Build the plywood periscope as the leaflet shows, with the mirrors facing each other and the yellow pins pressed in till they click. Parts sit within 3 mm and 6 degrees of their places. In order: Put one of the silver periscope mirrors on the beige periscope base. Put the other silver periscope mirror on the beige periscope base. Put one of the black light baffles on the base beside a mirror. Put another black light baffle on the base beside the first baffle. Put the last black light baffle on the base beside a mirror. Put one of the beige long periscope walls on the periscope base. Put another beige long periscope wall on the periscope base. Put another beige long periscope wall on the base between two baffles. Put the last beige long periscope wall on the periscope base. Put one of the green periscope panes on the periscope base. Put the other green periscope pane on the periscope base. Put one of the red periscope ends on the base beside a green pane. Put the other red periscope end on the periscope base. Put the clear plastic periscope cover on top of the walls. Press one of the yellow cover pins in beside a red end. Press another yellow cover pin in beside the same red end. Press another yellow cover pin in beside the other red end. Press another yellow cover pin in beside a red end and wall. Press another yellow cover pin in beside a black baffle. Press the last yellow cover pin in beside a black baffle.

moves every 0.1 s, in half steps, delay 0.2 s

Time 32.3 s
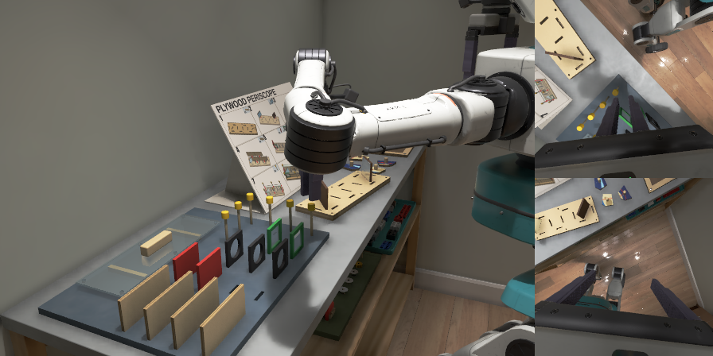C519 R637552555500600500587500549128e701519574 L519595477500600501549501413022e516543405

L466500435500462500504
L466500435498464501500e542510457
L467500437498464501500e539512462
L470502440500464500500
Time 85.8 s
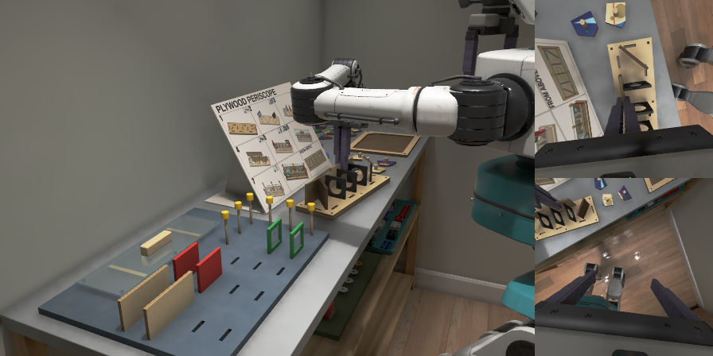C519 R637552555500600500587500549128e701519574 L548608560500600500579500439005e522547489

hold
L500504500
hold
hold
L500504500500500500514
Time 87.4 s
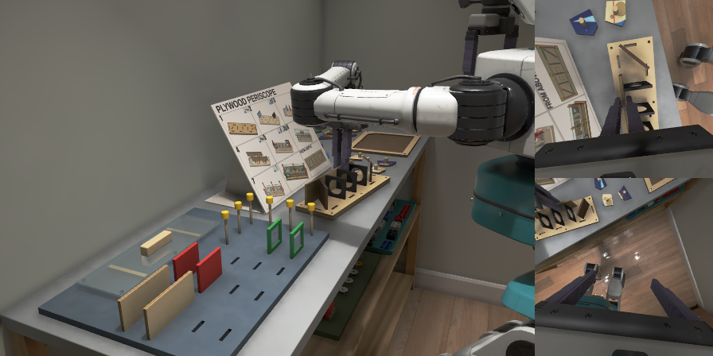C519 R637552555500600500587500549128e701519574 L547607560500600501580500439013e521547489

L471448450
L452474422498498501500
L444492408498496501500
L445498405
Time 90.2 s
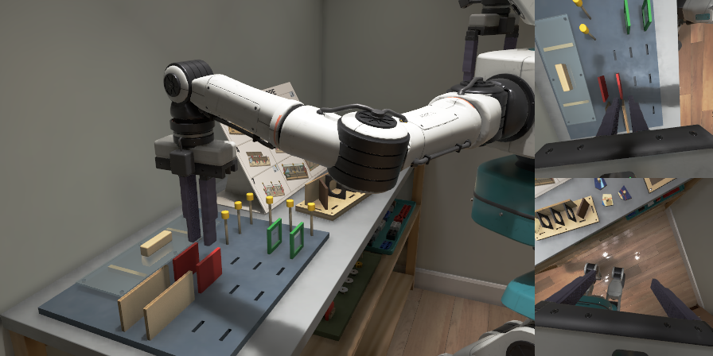C519 R637552555500600500587500549128e701519574 L468595428501600501589500455024e529543388

L464520442498498501500
L477532463
L487532483
L494524495
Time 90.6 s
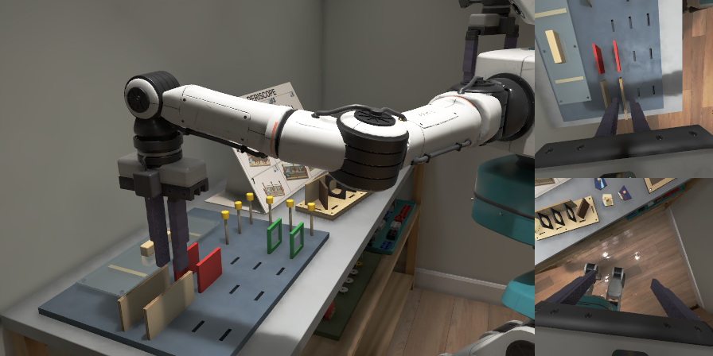C519 R637552555500600500587500549128e701519574 L460598413501600501590500457024e529543388

L500512500
L500504500
hold
hold
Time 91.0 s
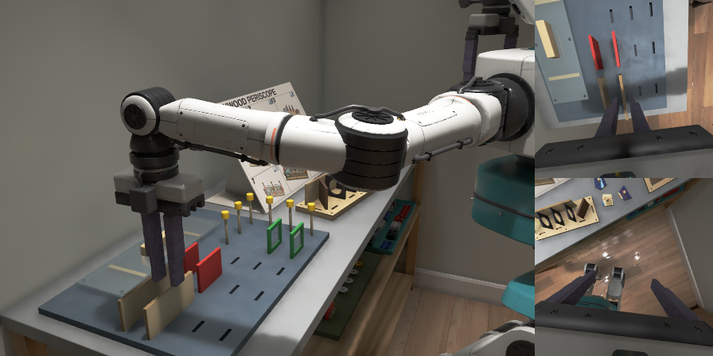C519 R637552555500600500587500549128e701519574 L459602412500600500590500456024e529543388

hold
L500518500
L500536500
L500542500
L500538500
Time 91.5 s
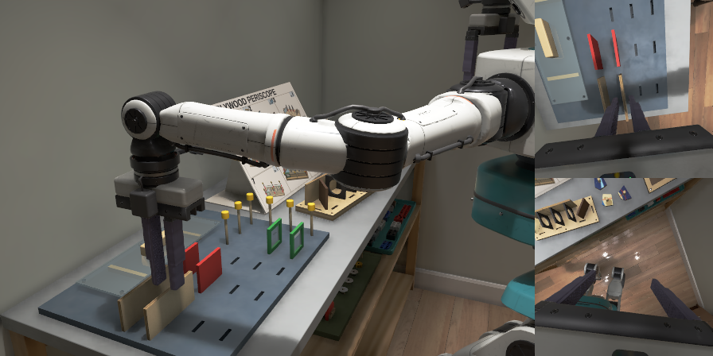C519 R637552555500600500587500549128e701519574 L459605411500600500590500457024e529543388

L500524500
hold
hold
L500498500500500500476
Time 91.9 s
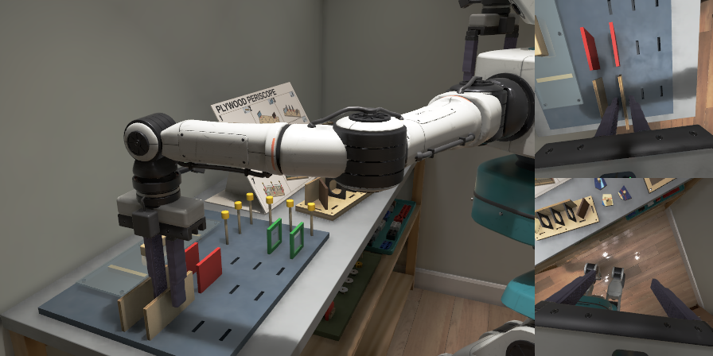C519 R637552555500600500587500549128e701519574 L458611411500600500590500457024e530543387

hold
hold
hold
hold
hold
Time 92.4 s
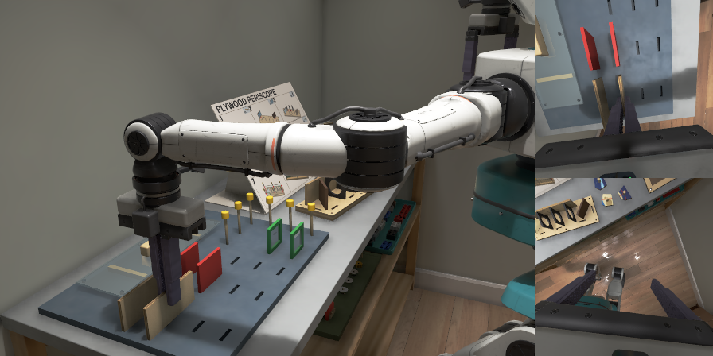C519 R637552555500600500587500549128e701519574 L458611411500600500590500457005e530543387

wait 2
L500474500e500506500
L500448500
L500426500
L502416501
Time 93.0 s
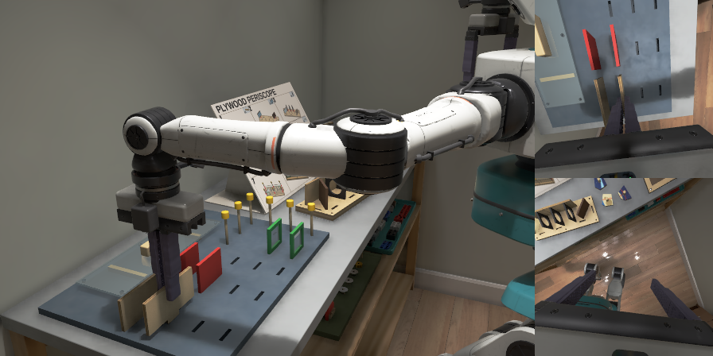C519 R637552555500600500587500549128e701519574 L458607412500600500590500457005e530544387

L513416517
L527426536e501478502
L544454560500502500500e514466490
L559482581500504500500e519462486
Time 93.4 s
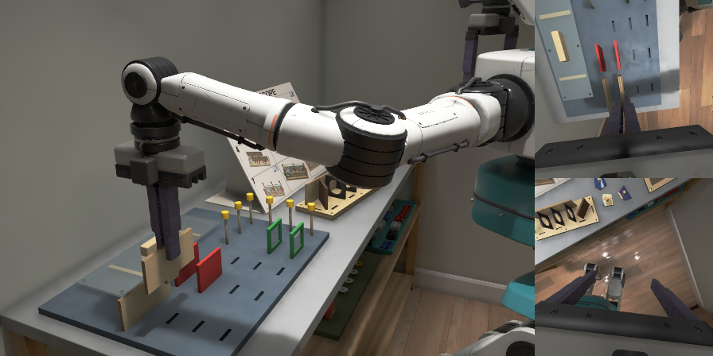C519 R637552555500600500587500549128e701519574 L460590414500600500590500457005e529542388

L566498591500504500500e512470492
L569502593501504498500
L569502593503504497500
L567500595503504497500
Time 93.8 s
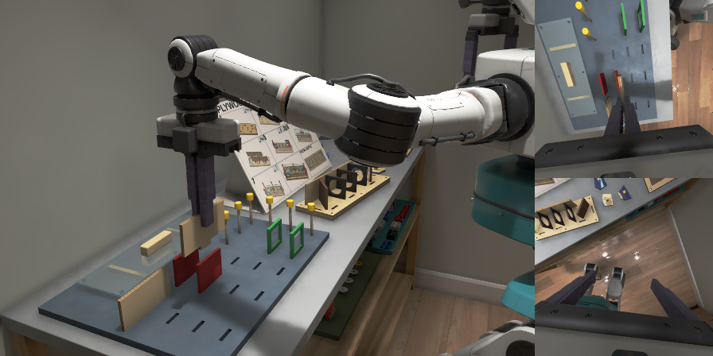C519 R637552555500600500587500549128e701519574 L473586431499600499589500454005e531535386

L567500595501504498500
L567502593502504499500
L569502593502506499500
L569500593
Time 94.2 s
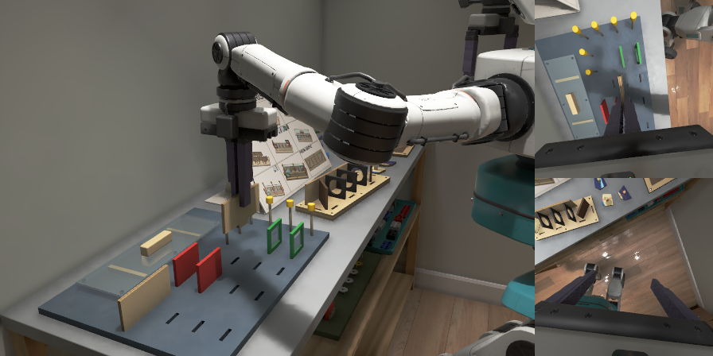C519 R637552555500600500587500549128e701519574 L488586451499600499587500452005e528535389

L567500593501504498500
L567500593501504498500
L566500591502504499500
L566500591500504500500
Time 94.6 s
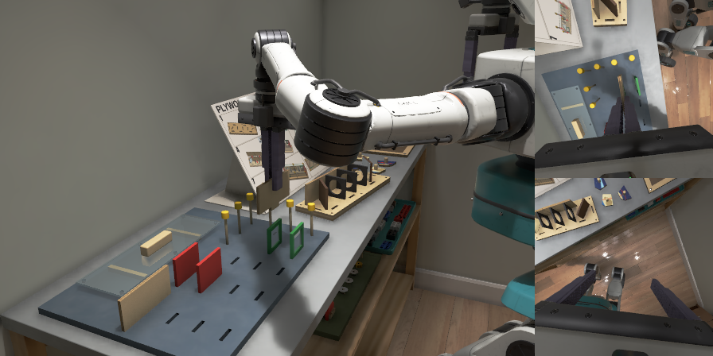C519 R637552555500600500587500549128e701519574 L501586469499600500586500449005e520538399

L566500591499506498500e456528600
L567500593e465520608
L569500593502504499500e475514609
L568500591502504499500e484500604
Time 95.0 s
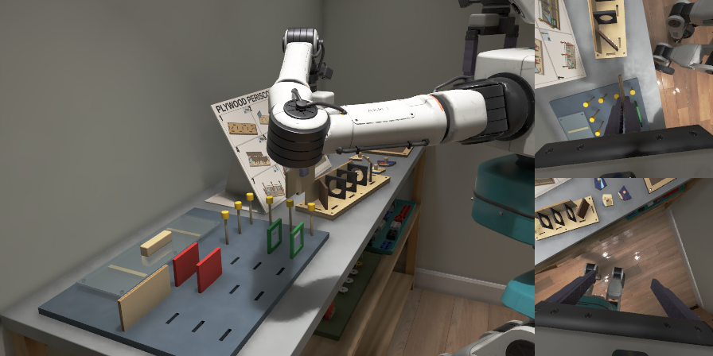C519 R637552555500600501587500549128e701519574 L517586491500600499584500446005e510545419

L566500591502504499500e492484600
Re499500498 L566502591502504499500e500468600
L568502591502506499500e509458595
L565498589e517458595
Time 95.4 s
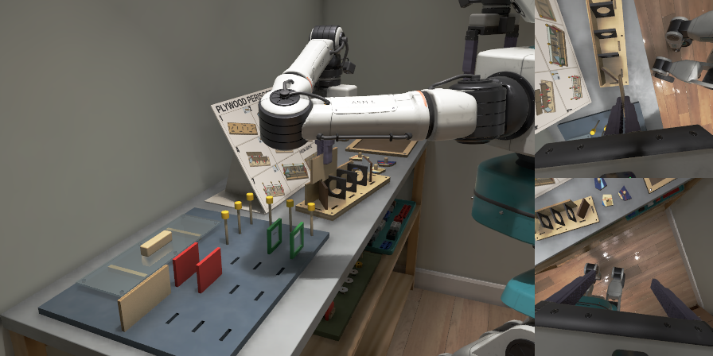C519 R637552555500600501587500549128e701518574 L530586509500600500583500444005e506545443

L562498584502504499500e522472591
L556502578502504499500e525476578
L545514562e524480562
L531524543502502499500
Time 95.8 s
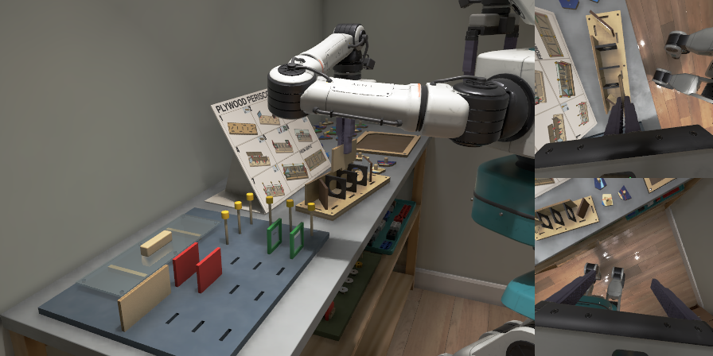C519 R637552555500600500587500549128e701519574 L544586528499600499581500441005e510537465

L515528523
L504524507
L502512501
hold
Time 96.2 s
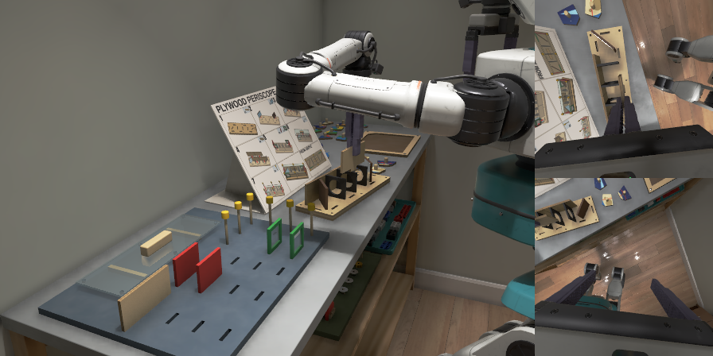C519 R637552555500600500587500549128e701519574 L552591538499600500580500440005e513536475

L500500500
hold
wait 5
L501518498
L503538495
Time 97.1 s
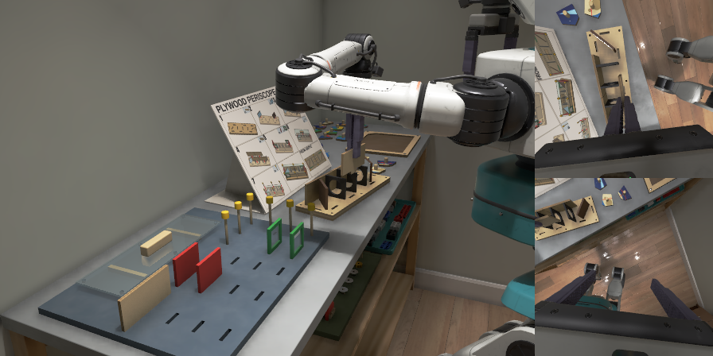C519 R637552555500600500587500549128e701519574 L552592538500600500580500440005e513537475

L501552498
L498556501
L496550501
L499538502
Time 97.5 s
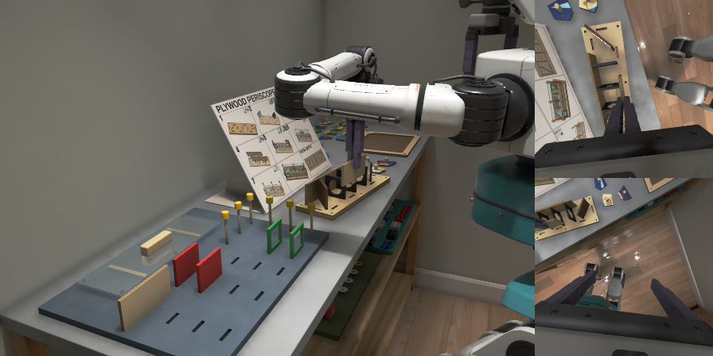C519 R637552555500600500587500549128e701519574 L552600538500600500580500440005e513540474

L499526502
L500520500
L500516500
L500514500
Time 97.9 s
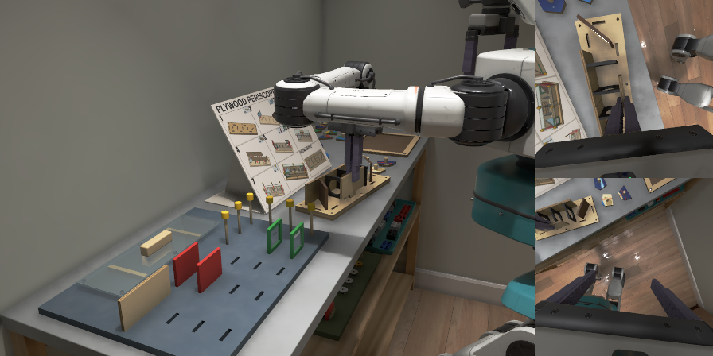C519 R637552555500600500587500549128e701519574 L552608538500600500580500440005e513544474

L500508500
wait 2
L500502500500500500515
L500502500500500500508
hold
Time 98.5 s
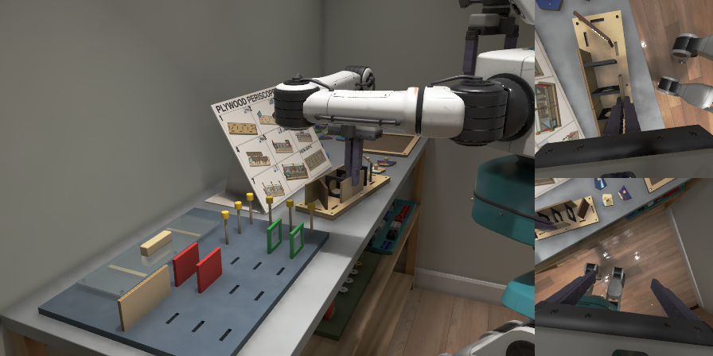C519 R637552555500600500587500549128e701519574 L552610538500600500580500440005e512545474

hold
hold
L500500500
hold
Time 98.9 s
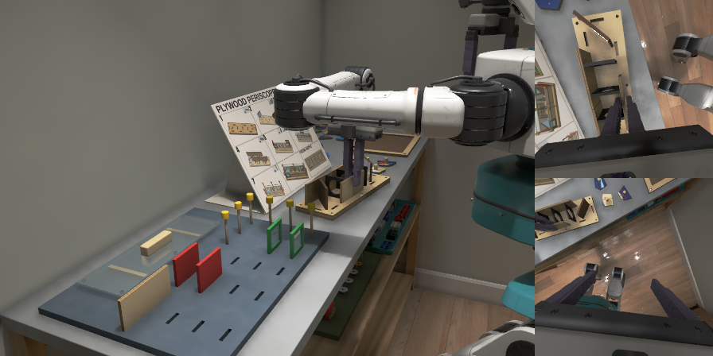C519 R637552555500600500587500549128e701519574 L552610538500600500580500440013e512545474

hold
L500478500
L498454499
L493434492
L484430480500500500504
L462450455500498500500
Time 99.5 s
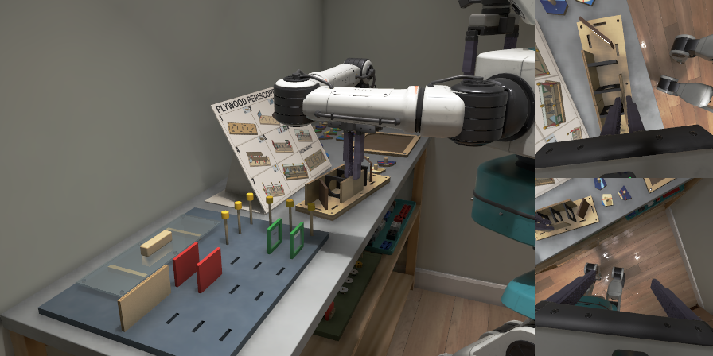C519 R637552555500600500587500549128e701519574 L552606538500600500580500440013e512543474

L440476430
L430492416498496499500
L427498415498496499500
L427502415498496501500e490504393
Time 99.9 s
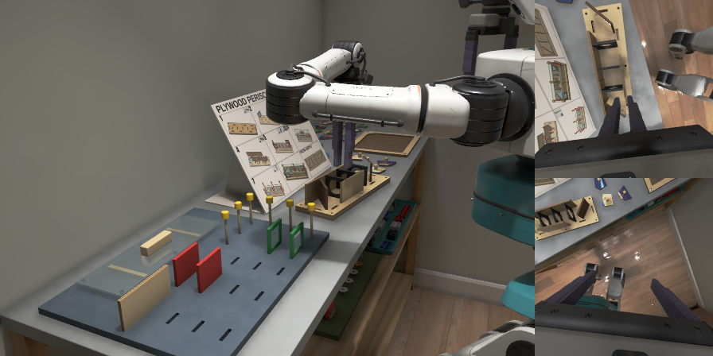C519 R637552555500600500587500549128e701519574 L542595526500600501581501441017e509540463

L427502415498496501500e498500394
L428500417500496500500
L430500416500496500500
L429500414498496501500
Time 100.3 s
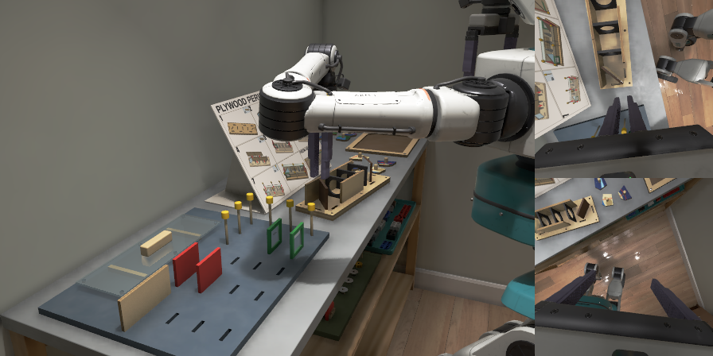C519 R637552555500600500587500549128e701519574 L526595508500600500582500443017e506541439

L427500415498496501504
L427500415498494501500
L427500415
L427500415498496501500
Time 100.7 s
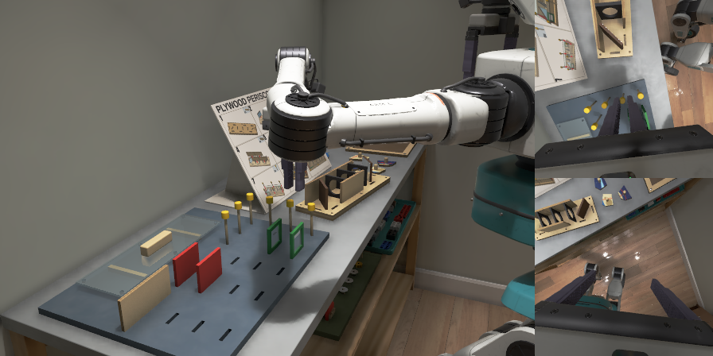C519 R637552555500600500587500549128e701519574 L512595491500600501584500445017e510543417

L428500417499496502500
L428500417499496502500
L427500415498496501500e527506457
L427500415500496500500e523506466
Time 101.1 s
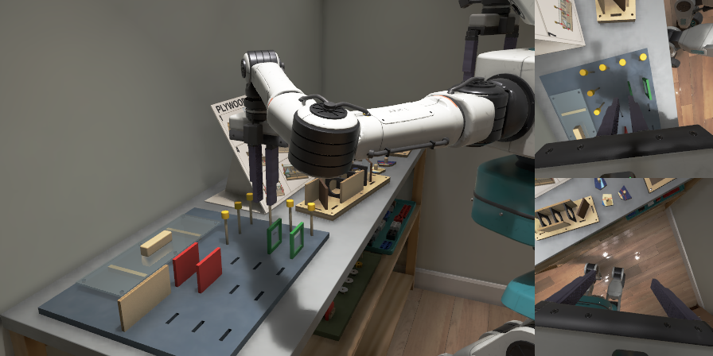C519 R637552555500600500587500549128e701519574 L496595473500600501586500448021e518543402

L430500416500496500500e519504472
L429500414498496501500e515502479
L427500415499496502504e509502489
L426500417499496502500e505500494
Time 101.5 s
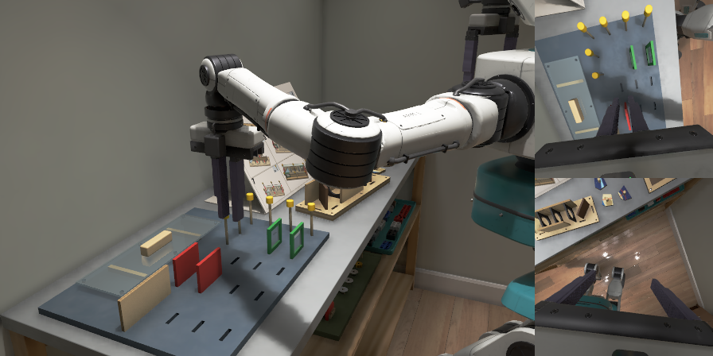C519 R637552555500600500587500549128e701519574 L478595452501600501587500451021e523544395

L428500417499496502500e499498502
L428500417499496502500e492498507
L429500419499496502500e485498515
L430500424499496502500e482498524
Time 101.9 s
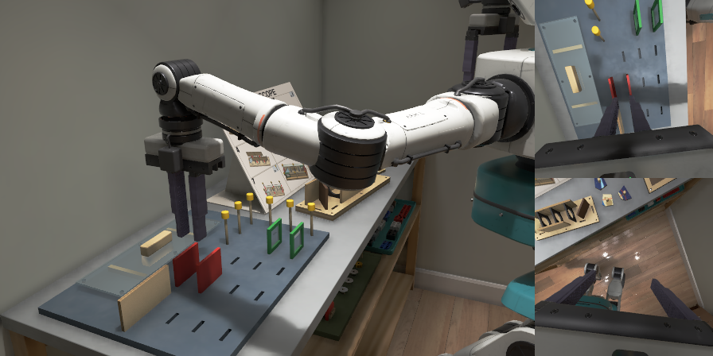C519 R637552555500600500587500549128e701519574 L463595433501600501589500454025e524544393

L438506430499496502500
L454520449
L468532468497498503503
L481532485
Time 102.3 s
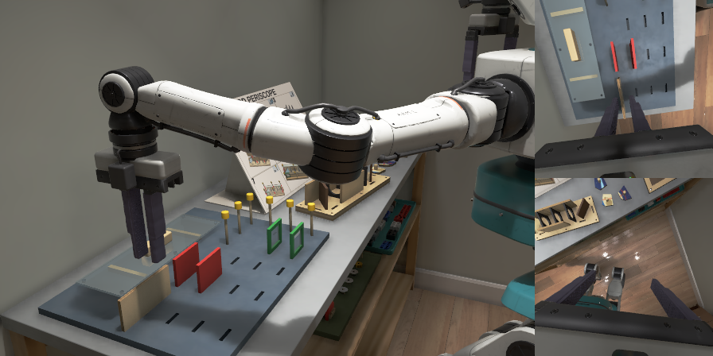C519 R637552555500600500587500549128e701519574 L450595418501600501590500456025e520544398

L493524496
L498512501
L500504500500500500496
hold
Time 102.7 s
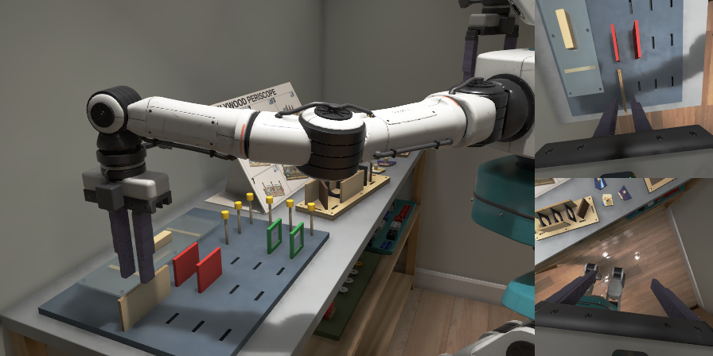C519 R637552555500600500587500549128e701519574 L446602414500600500590500457028e519544400

hold
L498498501500500500506
hold
hold
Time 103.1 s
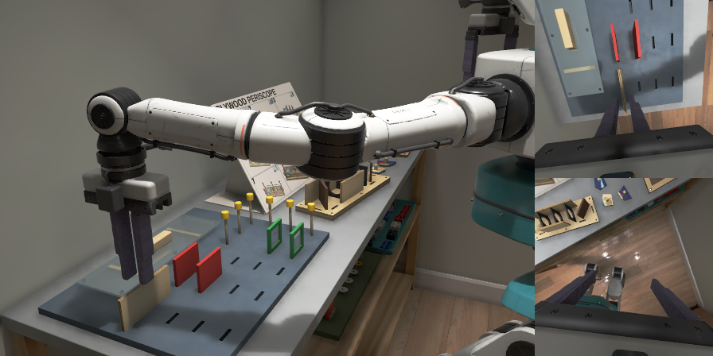C519 R637552555500600500587500549128e701519574 L446602414500600500590500457024e519544400

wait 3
L501518502
L502536501
L502542499
L500538500
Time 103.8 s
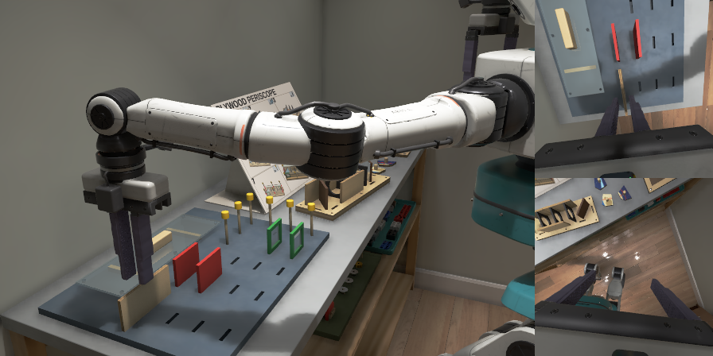C519 R637552555500600500587500549128e701519574 L446602414500600500590500457024e519544400

L500522500
hold
L500500500
L501500502501500502476
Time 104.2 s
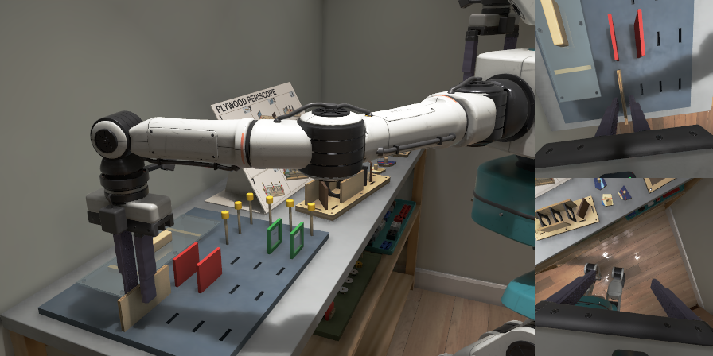C519 R637552555500600500587500549128e701519574 L446611414500600500590499457024e519544399

hold
hold
hold
hold
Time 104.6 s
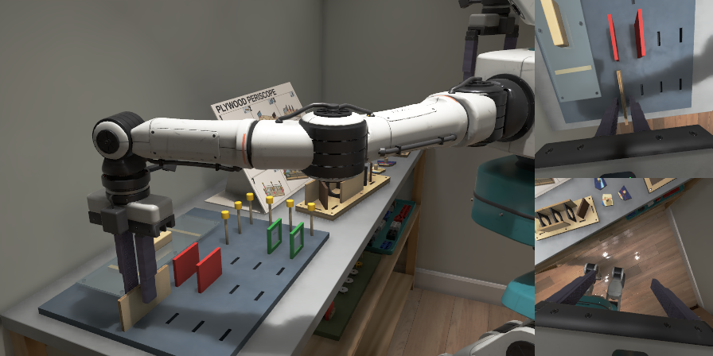C519 R637552555500600500587500549128e701519574 L446611414499600500590500457024e520544399

hold
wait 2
L500476500
L500448500
L500426500
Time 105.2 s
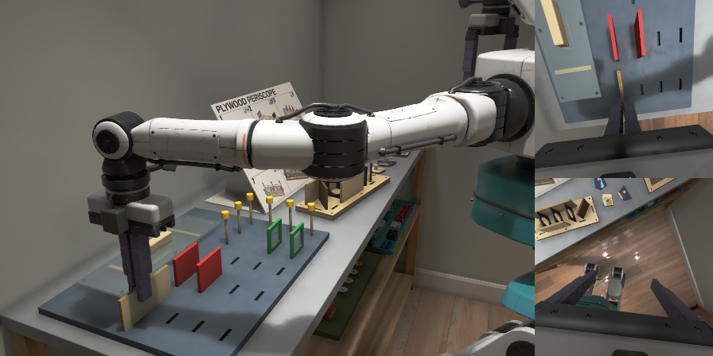C519 R637552555500600500587500549128e701519574 L446611414499600500590500457005e520544399

L501418502
L513418515
L526426532
L545452554499502498500e505506490
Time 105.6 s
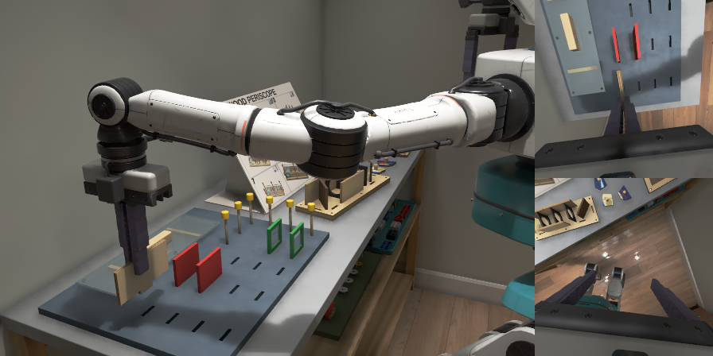C519 R637552555500600500587500549128e701519574 L446596414499600500590501457005e519543400

L561480574499504498500e513510480
L570496584e516508477
L575500587501504498500e511502482
L575502587e505502490
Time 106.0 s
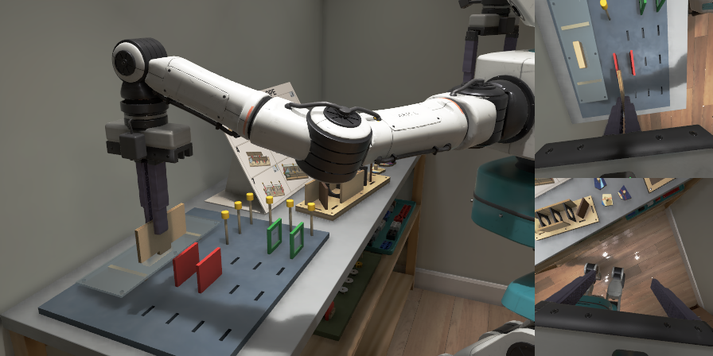C519 R637552555500600500587500549128e701519574 L455586425499600499590501456005e521544398

L573504587503504497500e499502498
L573502587e493500506
L573502587501504498500e487498514
L572502590e483498521
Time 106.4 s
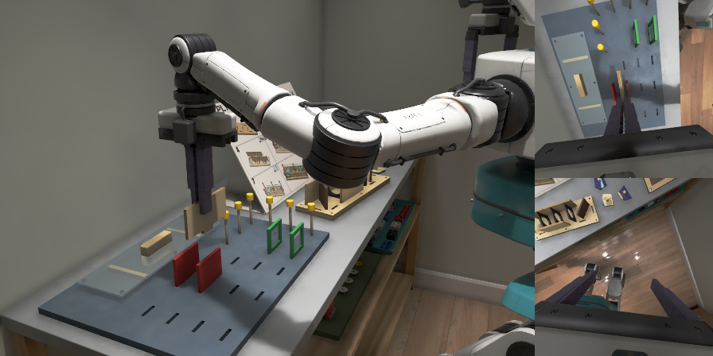C519 R637552555500600500587500549128e701519574 L471586444499600499588501453005e522544395

L572502590501504498500e477496529
L573500587501504498500e475496536
L573500587501504498500
L573502587
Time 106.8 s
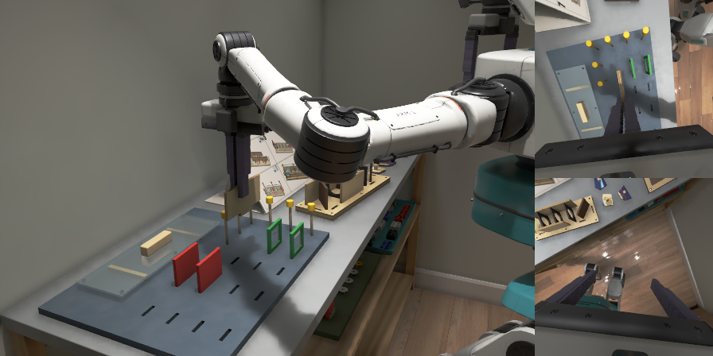C519 R637552555500600500587500549128e701519574 L484586460499600499587501452005e519544400

L573502587501504498500
L573500587
L573500585502504499500
L571500586e477486579
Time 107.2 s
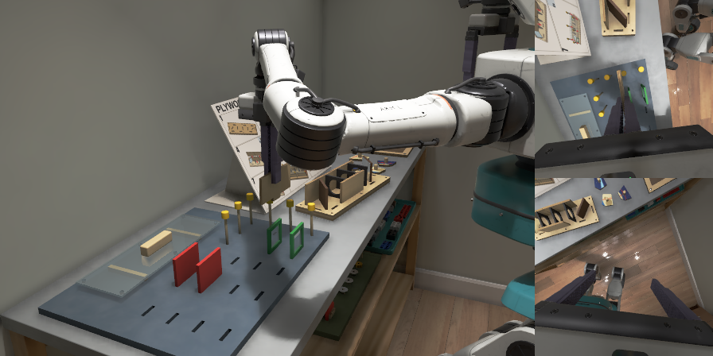C519 R637552555500600500587500549128e701519574 L500586479499600499586500449005e513542411

L571500586500504500500
L571498586
L571500586501504498500
L571500586
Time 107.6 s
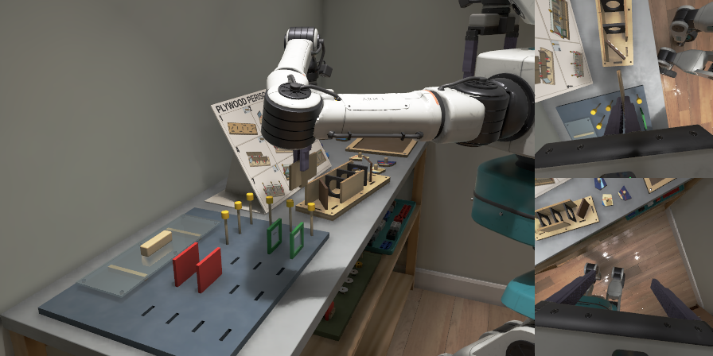C519 R637552555500600500587500549128e701518574 L518586500499600499585501447005e507540429

L571500586502504499500
L571500586e514482600
L570500584502504499500e520486596
L570498584502504499500e529490600
